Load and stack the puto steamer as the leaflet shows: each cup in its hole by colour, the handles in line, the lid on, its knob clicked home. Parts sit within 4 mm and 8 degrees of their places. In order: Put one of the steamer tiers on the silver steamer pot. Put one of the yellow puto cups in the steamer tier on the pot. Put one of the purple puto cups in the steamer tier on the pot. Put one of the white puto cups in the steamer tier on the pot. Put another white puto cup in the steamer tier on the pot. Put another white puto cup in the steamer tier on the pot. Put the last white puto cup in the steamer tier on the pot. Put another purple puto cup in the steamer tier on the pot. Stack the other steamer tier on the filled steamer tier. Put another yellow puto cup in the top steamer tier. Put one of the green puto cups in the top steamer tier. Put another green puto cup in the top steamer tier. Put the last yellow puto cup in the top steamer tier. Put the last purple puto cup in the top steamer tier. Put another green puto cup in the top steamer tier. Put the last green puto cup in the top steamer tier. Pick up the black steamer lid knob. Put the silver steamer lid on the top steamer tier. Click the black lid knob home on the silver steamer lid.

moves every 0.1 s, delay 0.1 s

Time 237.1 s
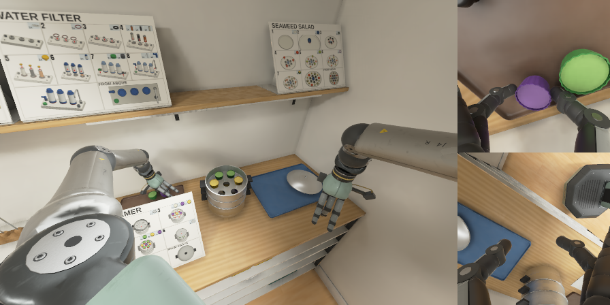C536 R589622338500600500446500416062t500459645i523600632m500539646r477600632e595526265 L401684403521598506410517539043t500531645i523399631m500471646r477402633e403570334 E536535

Lt500496499i500505504m500506499r500503502
Li500506504r500503502
Li500505504r500505504
Li500505503r500506504
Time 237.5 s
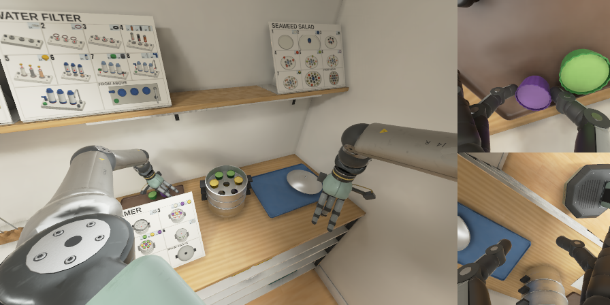C536 R589622338500600500446500416062t500459645i523600632m500539646r477600632e595526265 L401684403521598506410517539042t500531644i523406636m500471646r477405636e403570334 E536535

Li500504503r500504503
L501496498i500501501r500501500
L501494499i500502501r500501500
L500491499i500500499
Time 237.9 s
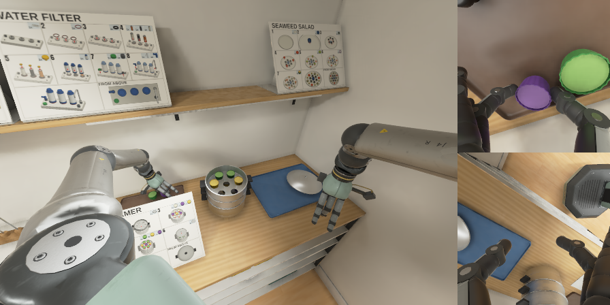C536 R589622338500600500446500416062t500459645i523600632m500539646r477600632e595526265 L401683403521598506410517539042t500531644i523409639m500471646r477410639e403569334 E536535

L500488498i500499499r500503502
L500486498i500502501
L500485498
L500483498
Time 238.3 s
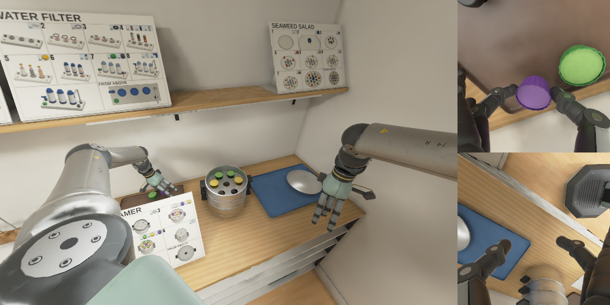C536 R589622338500600500446500416062t500459645i523600632m500539646r477600632e595526265 L400678403521598506410517539042t500531644i523412640m500471646r477413641e400566333 E536535

L502483498500499500500
L503483497500498500500
L505483496500498500500
L508482494500497500500
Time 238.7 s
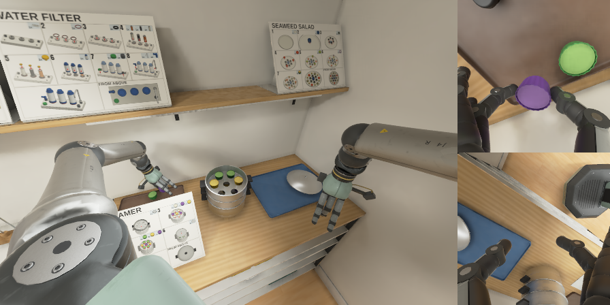C536 R589622338500600500446500416062t500459645i523600632m500539646r477600632e595526265 L401672403521598506409517537042t500531644i523413640m500471646r477413641e397563330 E536535

L511482492500495500500
L514482491500494500500
L517482490500494500500
L520482489500493499500
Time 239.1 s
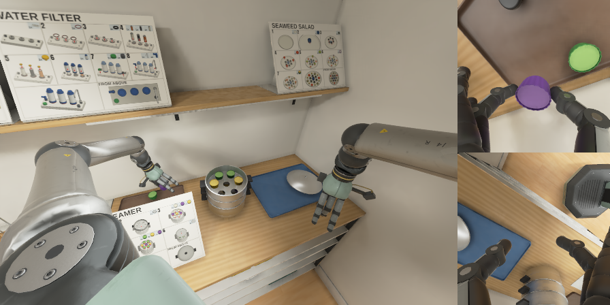C536 R589622338500600500446500416062t500459645i523600632m500539646r477600632e595526265 L406665400520598508406517531042t500531644i523413640m500471646r477413641e391560325 E536535

L523483488499492499500
L525483487499491500500
L526482487500491500500
L526482487500491499500
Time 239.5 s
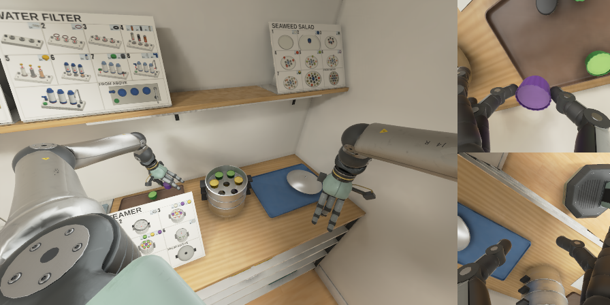C536 R589622338500600500446500416062t500459645i523600632m500539646r477600632e595526265 L416658396519598510403517518042t500531644i523413640m500471646r477413641e386559319 E536535

L527482487500491499500
L527483488500491499500
L528484488500490499500
L529484488499490499500
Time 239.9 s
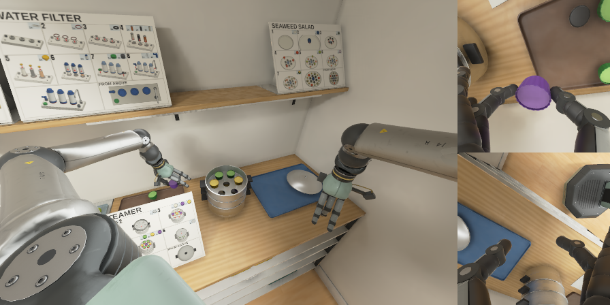C536 R589622338500600500446500416062t500459645i523600632m500539646r477600632e595526265 L428651391519597513402518505042t500531644i523413640m500471646r477413641e384559317 E536535

L529484488500490500500
L529485489500490500500
L528486490500490499500
L529486492500491499500
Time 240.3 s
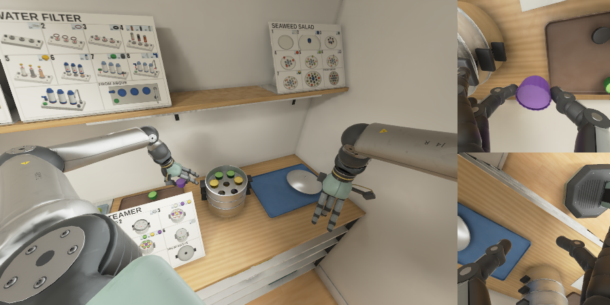C536 R589622338500600500446500416062t500459645i523600632m500539646r477600632e595526265 L440645387517597516402519489042t500531644i523413640m500471646r477413641e385558318 E536535

L530486493500491499500
L530487494500491500500
L531487495500491500500
L530488496500491499500
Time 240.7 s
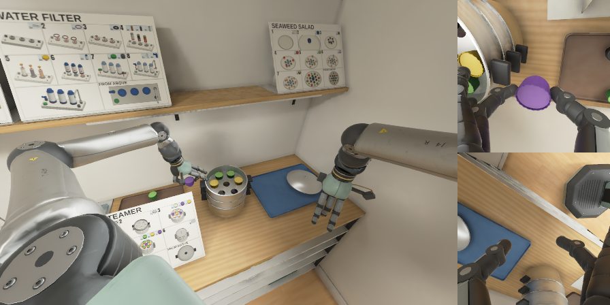C536 R589622338500600500446500416062t500459645i523600632m500539646r477600632e595526265 L453639385515597518405519476042t500531644i523413640m500471646r477413641e390557323 E536535

Re498502502 L529489497500491499500e518493518
L528491499500491500500
L528492501500491500500
L527497500500492500500
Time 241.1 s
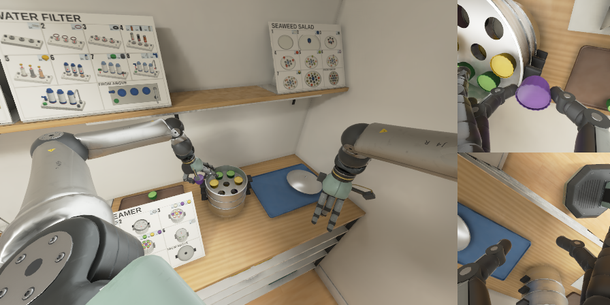C536 R589622338500600501446500416062t500459645i523600632m500539646r477600632e595526265 L467635385513597520410520461042t500531644i523413640m500471646r477413641e397554331 E536535

L526498502500493500500
L525499503500493499500
L524500503501492499500
L523502502501493500500
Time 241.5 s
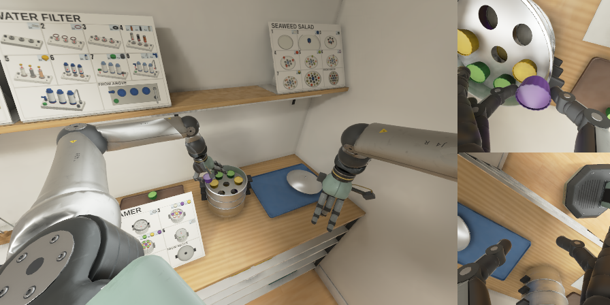C536 R588622338500600500446500416062t500459645i523600632m500539646r477600632e595526265 L478635386511597522415521451042t500531644i523413640m500471646r477413641e406553338 E536535

L522503503500494500500
L522504505500494500500
L521506505500494500500
L519507505500494500500
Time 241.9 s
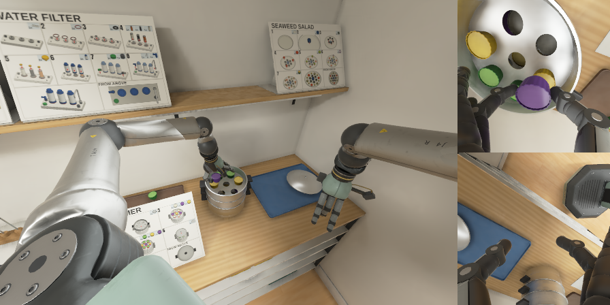C536 R588622338500600500446500416062t500459645i523600632m500539646r477600632e595526265 L486637389509597523420520444042t500531644i523413640m500471646r477413641e416553344 E536535

L517506505501495500500
L515506504501495500500
L512507503501496500500
L510507503500497499500
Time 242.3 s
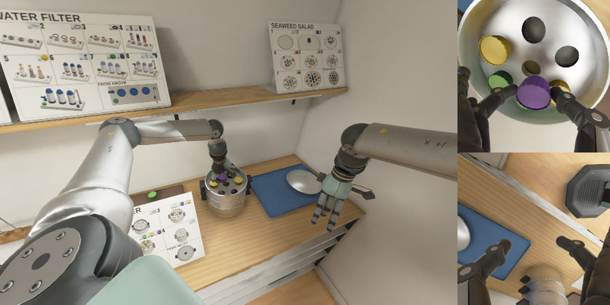C536 R588622338500600500446500416062t500459645i523600632m500539646r477600632e594525265 L493641391507597523424520438042t500531644i523413640m500471646r477413641e424554347 E536535

L508508502500497500500
L505508501500497500500e512500504
L503507500501498500500
L502504499
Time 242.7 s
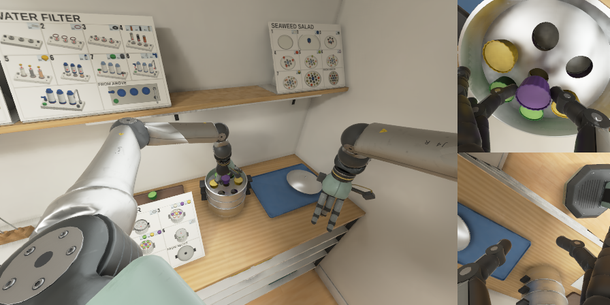C536 R588623338500600500446500416062t500459645i523600632m500539646r477600632e594526265 L496645393506597524427520434042t500531644i523413640m500471646r477413641e427554348 E536535

L500503498500499500500
hold
hold
hold
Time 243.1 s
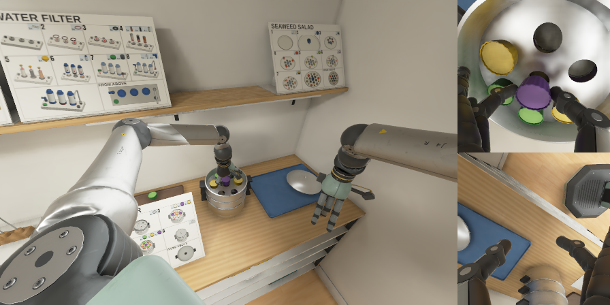C536 R588623338500600500446500416062t500459645i523600632m500539646r477600632e595526265 L496647393506597524428521434042t500531644i523413640m500471646r477413641e428555348 E536535

L501500497
L502501496
L501501496
L500501496
L500502497
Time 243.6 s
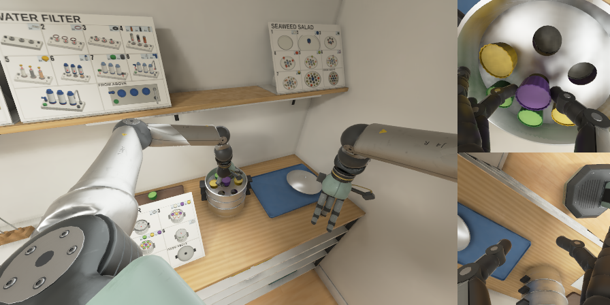C536 R588623338500600500446500416062t500459645i523600632m500539646r477600632e594526265 L496648392506597524428521434042t500531644i523413640m500471646r477413641e428555348 E536535

L500502498
L500502499
hold
L500500498
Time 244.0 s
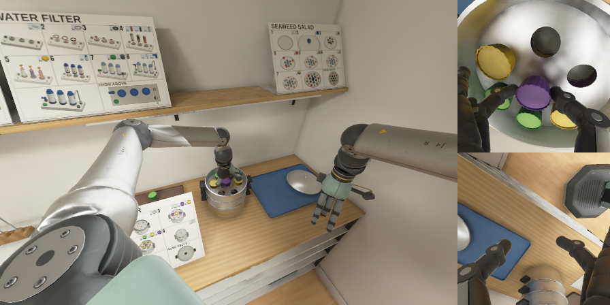C536 R588623338500600500446500416062t500459645i523600632m500539646r477600632e595526265 L496649392506597524428521434042t500531644i523413640m500471646r477413641e428556348 E536535

hold
hold
hold
Lt500498500m500503500
Lt500499500m500501500
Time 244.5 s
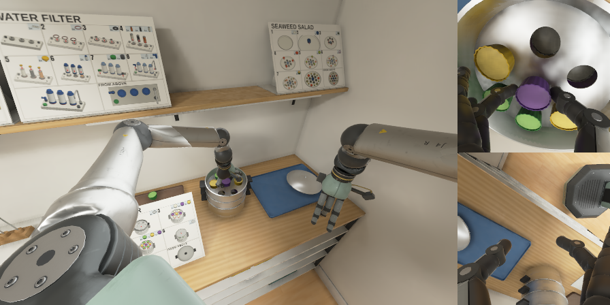C536 R588623338500600500446500416062t500459645i523600632m500539646r477600632e594526265 L496649392506597524428521434042t500531645i523413640m500471646r477413641e428556348 E536535

Lt500501500m500499500
Lt500501500
Lt500502500m500499500
Lm500499500
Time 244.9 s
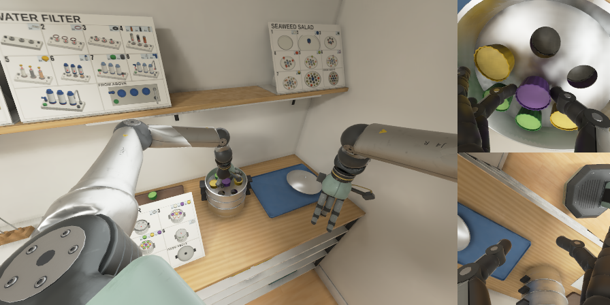C536 R588623338500600500446500416062t500459645i523600632m500539646r477600632e595526265 L496649392506597524428521434045t500532645i523413640m500470646r477413641e428556348 E536535

Lt500504500m500496500
hold
Li500494496r500494496
Lt500502500i500489493m500498500r500489492
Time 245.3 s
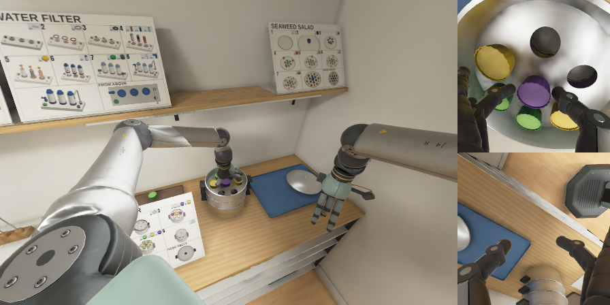C536 R588623338500600500446500416062t500459645i523600632m500539646r477600632e595526265 L496649392506597524428521434051t500535645i523412640m500467646r477412640e428556348 E536535

Lt500502500i500488491m500498500r500488491
Li500491493r500490493
Li500494495r500494495
Lr500496497
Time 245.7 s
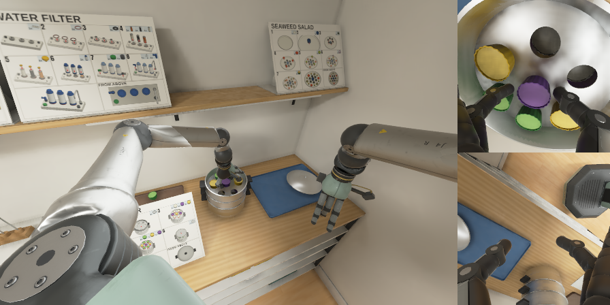C536 R588623338500600500446500416062t500459645i523600632m500539646r477600632e594526265 L496649392506597524428521434054t500537645i523399631m500465646r477400631e428556348 E536535

hold
hold
L500497498t500502500m500498500
L500494498
L500491498
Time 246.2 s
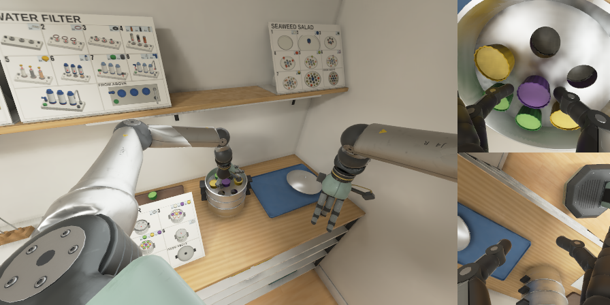C536 R588623338500600500446500416062t500459645i523600632m500539646r477600632e594526265 L496649392506597524428521434055t500537645i523398629m500464646r477397629e428556348 E536535

L500490498
L500489497
L500488496
L499488496
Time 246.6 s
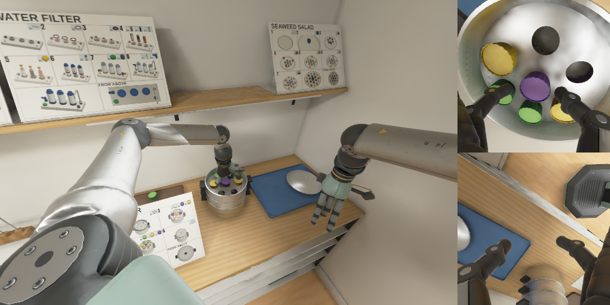C536 R588623338500600500446500416062t500459645i523600632m500539646r477600632e594526265 L496645392506597524428521434057t500538645i523398629m500463646r477397629e427554348 E536535

L497488497
L494489496
L491491495500499500500
L486492495
